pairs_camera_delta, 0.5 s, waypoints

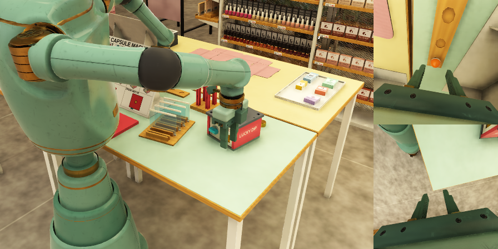R 122 46 1095, 0 86 52, 65 -40 65, 37. L -155 -260 1884, -27 70 66, -60 42 -69, 51. Base. Camera 831, 0 -85 -52

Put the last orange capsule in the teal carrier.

R: position x=+0 y=+0 z=+0 | L: position x=-15 y=+34 z=+34 rotation rx=+0.2 ry=-0.3 rz=-0.1 | base forward=+0 left=+0 turn_left=+0.0
